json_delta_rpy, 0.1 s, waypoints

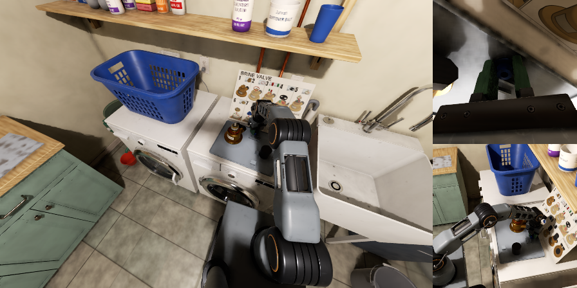R 639 152 25, 0 0 -100, 62 -78 0, 24. Base. Camera 9 190 698, 55 19 -81, 32 -95 0

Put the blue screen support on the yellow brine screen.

{"arm": {"position": {"x": 0.0, "y": 0.0, "z": 0.1}, "rotation": {"roll": 0.0, "pitch": 0.0, "yaw": -0.5}, "grip": 0.17}}
